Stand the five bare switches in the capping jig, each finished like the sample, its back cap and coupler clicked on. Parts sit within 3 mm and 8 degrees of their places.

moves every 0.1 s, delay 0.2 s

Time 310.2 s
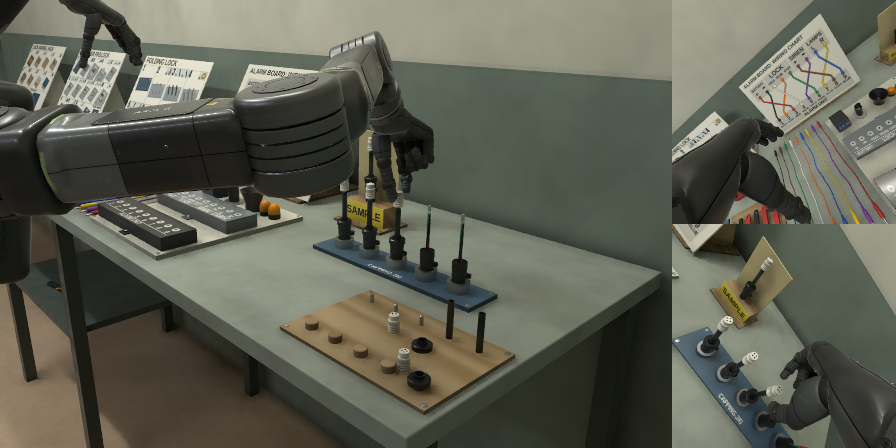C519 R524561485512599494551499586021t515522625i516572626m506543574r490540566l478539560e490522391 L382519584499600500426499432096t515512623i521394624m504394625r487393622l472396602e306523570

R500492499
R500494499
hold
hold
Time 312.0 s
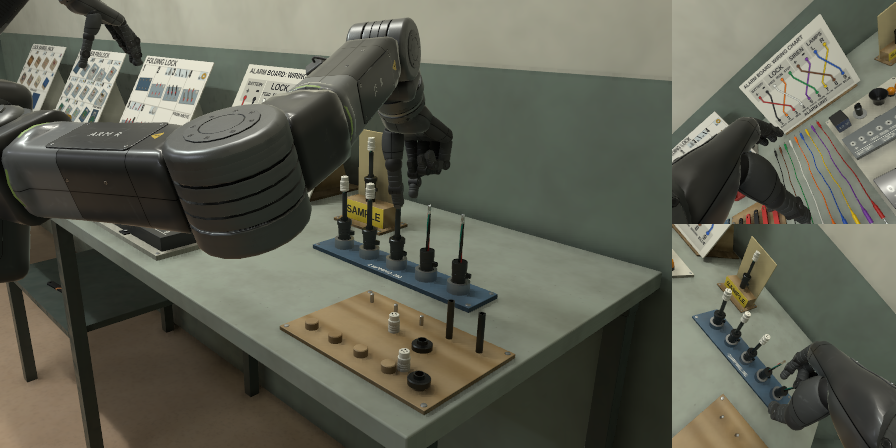C519 R524556456501600500551499586021t515522625i516572626m506543574r490540566l479539560e480527368 L382519584499600500426499432096t515512623i521394624m504394625r487393622l472396602e306523570

R499511455501500504500
R498511455502500504500
R498511455502500504500
R499511456502500503500
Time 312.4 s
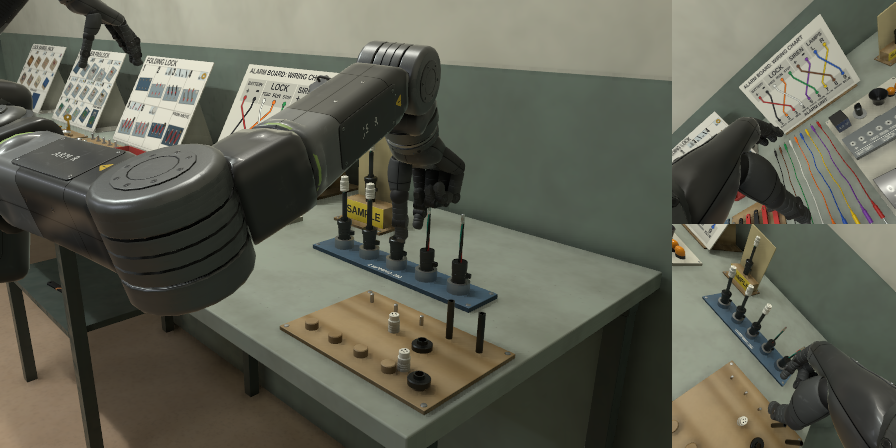C519 R523561437495600503551500586021t515522625i516572626m506543574r490540566l479539560e471532356 L382519584499600500426499432096t515512623i521394624m504394625r487393622l472396602e306523570

R500511456501500503500e478511482
R500512455501500504500 Le499499499
R500512455502500504500e480511486
R499511455502500504500
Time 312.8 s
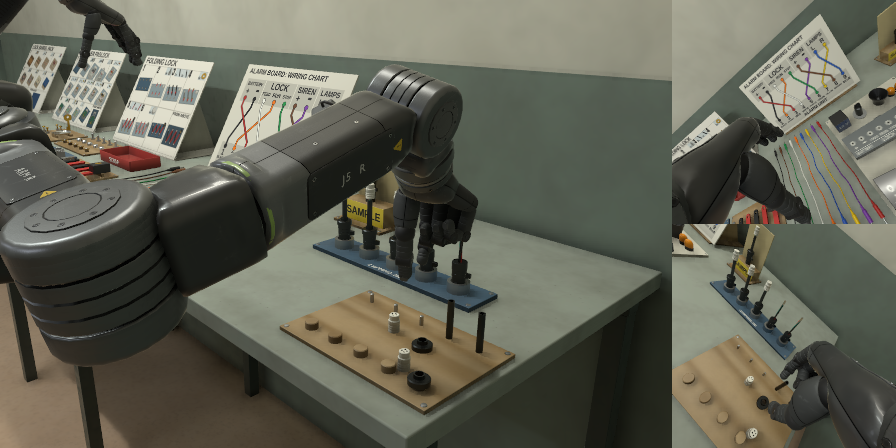C519 R523566419491599506551500586021t515522625i516572626m506543574r490540566l479539560e460536347 L382519584499600500426499432096t515512623i521394624m504394625r487393622l472396602e306523570

R499515458501500504500
R500524474
R499536489500500501500
R498538499
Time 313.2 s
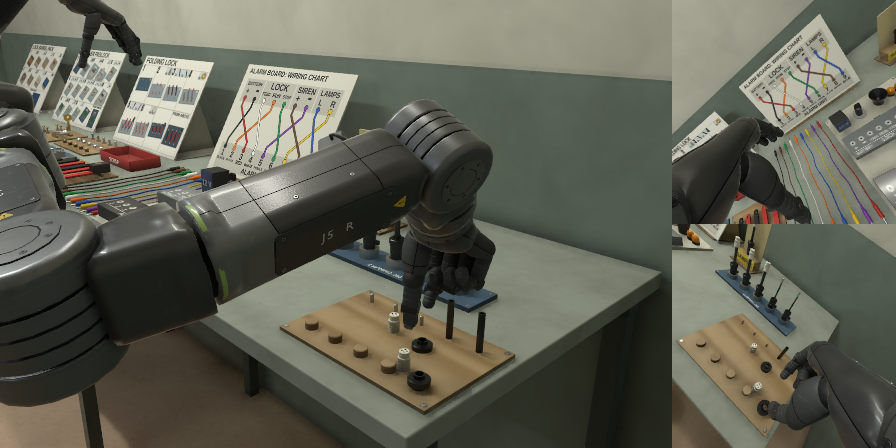C519 R522572401486599509552500586021t515522625i516572626m506543574r490540566l479539560e452539342 L382519583499600500426500432096t515512623i521394624m504394625r487393622l472396602e306523570

R499533501e498504498
R500525502
R501516501
R499509500
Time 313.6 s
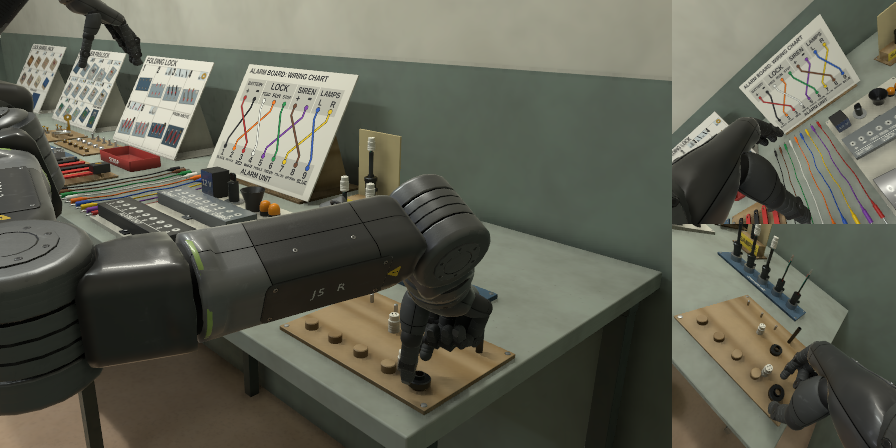C519 R522587400485598509551500586021t515522625i516572626m506543574r490540566l479539560e450540340 L382519584499600500426500432096t515512623i521394624m504394625r487393622l472396602e306523570

hold
hold
hold
hold
R500499501
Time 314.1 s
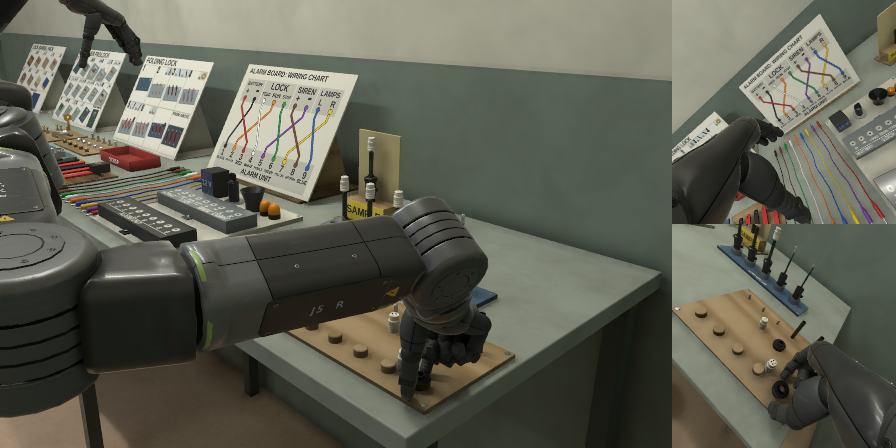C519 R522591400485599509552500586021t515522625i516572626m506543574r490540566l479539560e450541340 L382519584499600500426500432096t515512623i521394624m504394625r487393622l472396602e306523570

R500499502
hold
hold
R500498501
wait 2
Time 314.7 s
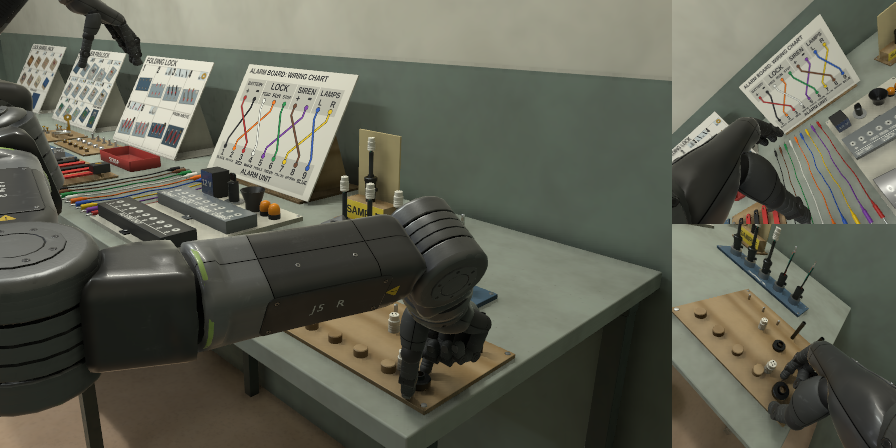C519 R522591401485599509552500586021t515522625i516572626m506543574r490540566l479539560e450540340 L382519584499600500426500432096t515512623i521394624m504394625r487393622l472396602e306523570

R500499499
R500499497
hold
hold
hold
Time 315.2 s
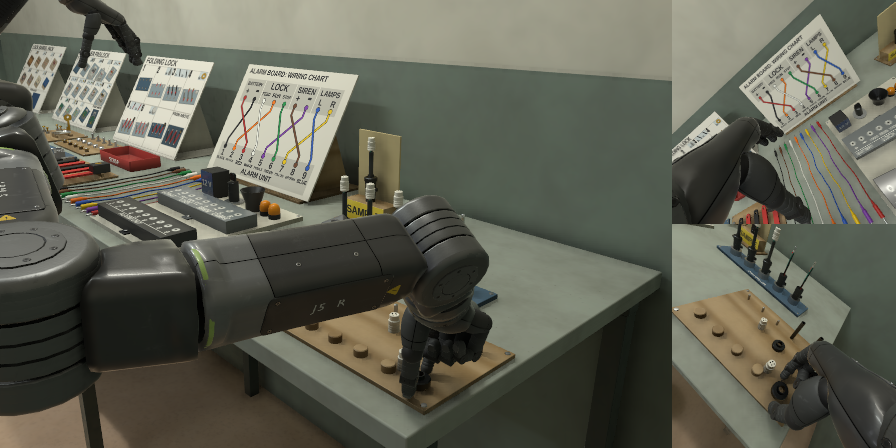C519 R522590400485599509552500586021t515522625i516572626m506543574r490540566l479539560e450540340 L382519584499600500426500432096t515512623i521394624m504394625r487393622l472396602e306523570

Rt500506500i500493500
hold
Rt500506500i500493500
Rt500505500i500493500
Rt500501499i500496499
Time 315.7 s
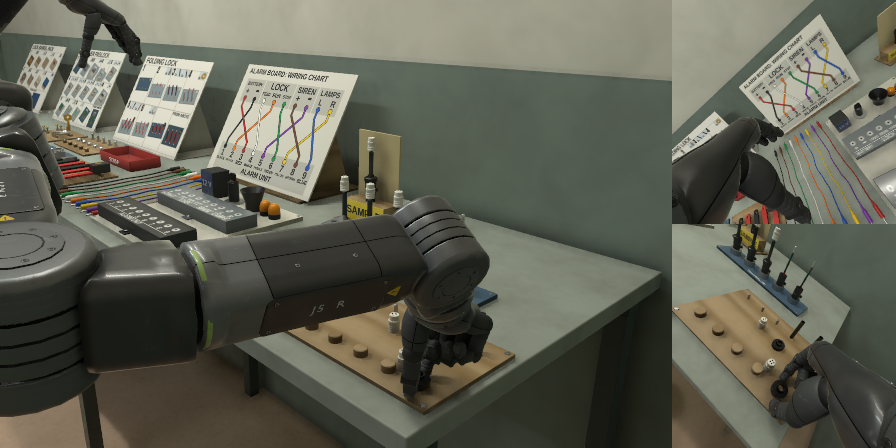C519 R522590400485599509552500586014t515526625i516567626m506543574r490540566l479539560e450540340 L382519584499600500426500432096t515512623i521394624m504394625r487393622l472396602e306523570

Rt500506498i500493497m500500499r500500499l500500499
Rt500511497i501489496m500500497r500500497l500500497
Rt501514497i502489497
Rm500500497r500500497l501500497
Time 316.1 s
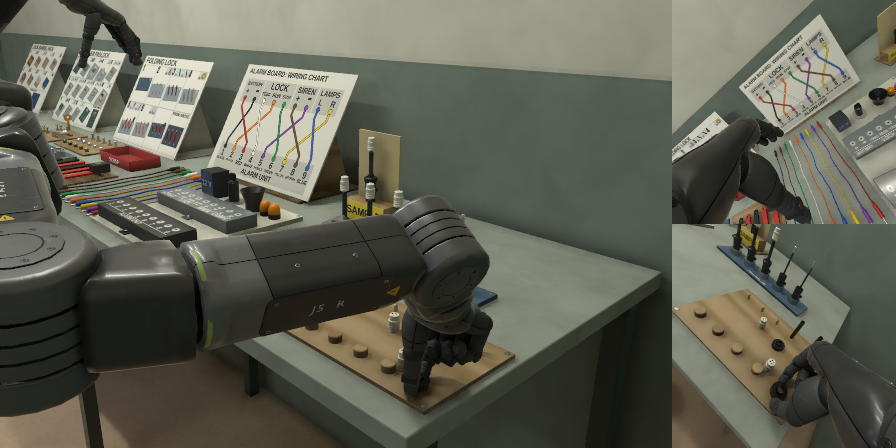C519 R522590400485599509552500586012t515527625i515564626m506544574r490540566l479539559e450540340 L382519584499600500426500432096t515512623i521394624m504394625r487393622l472396602e306523570

Rm500500497r500500497l501501497
Rt501511497m500500497
Ri501488496m500500497r500500497l500500498
Rm500500497r500501497l500500498
